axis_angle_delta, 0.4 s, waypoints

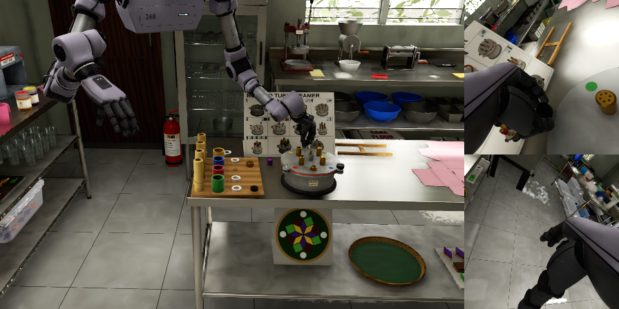R 481 -310 413, 0 0 -100, 82 57 0, 96, tips 15 -12 123, 26 105 124, 5 106 125, -16 106 122, -40 102 103. L 289 506 126, 0 0 -100, 34 -94 0, 24, tips 15 -27 125, 22 -65 125, 5 -66 125, -12 -41 60, -27 -39 54. Base. Camera 1518 -523 806, -79 43 -43, 48 88 0

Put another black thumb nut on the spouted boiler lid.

right position: 0.0 0.0 0.0; thumb: 0.0 0.0 0.0; index: 0.0 0.0 0.0; ring: 0.0 0.0 0.0
left position: 0.0 0.0 -0.6; gripper: 0.9; thumb: 0.0 -0.8 -0.2; index: 0.0 0.4 -0.1; middle: 0.0 0.2 -0.1; ring: 0.0 0.0 -0.1; little: 0.0 0.0 -0.1
base: 0.0 0.0 0.0
